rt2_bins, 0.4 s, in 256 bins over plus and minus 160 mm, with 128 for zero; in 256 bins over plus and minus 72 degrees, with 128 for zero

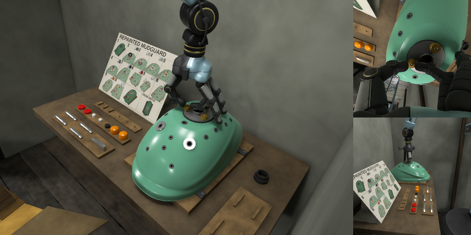R 689 -96 211, 0 0 -100, 34 -94 0, 14, tips 0 -21 158, 30 110 168, 0 16 160, -30 110 168. Base. Camera 148 -490 626, 64 52 -57, 66 -74 7

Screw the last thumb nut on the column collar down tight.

0 127 128 128 128 128 44 255 128 131 127 128 125 131 128 124 126 128 125 131 128 128 128
